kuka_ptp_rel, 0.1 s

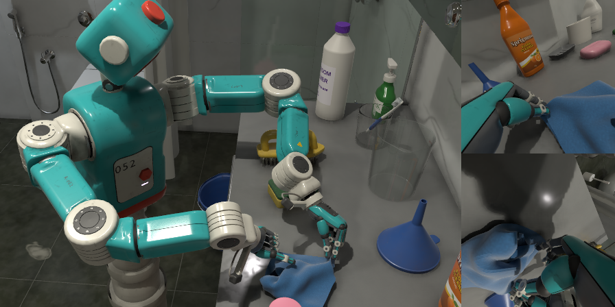R joints 84 10 -78 70 -85 56 40, 428 101 28, 65 62 -44, -72 31 -63, 33, tips 10 1 82, 10 60 83, 4 29 49, -7 27 43, -15 26 39. L joints 108 53 -117 101 32 -42 121, 478 167 35, 41 -39 -82, -85 -48 -20, 0, tips 10 -28 83, 10 -37 84, 4 -30 42, -7 -28 37, -14 -28 34. Torso joints 321. Camera 789 -336 654, -62 53 -58, 65 76 1

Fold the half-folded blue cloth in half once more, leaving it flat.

R: PTP_REL {A1 0.00, A2 0.04, A3 0.00, A4 0.05, A5 0.00, A6 -0.01, A7 0.02}
R: GRIP(37.1)
L: PTP_REL {A1 -0.46, A2 -0.18, A3 0.16, A4 -0.06, A5 -0.50, A6 -0.11, A7 0.40}
L: GRIP(0.2)
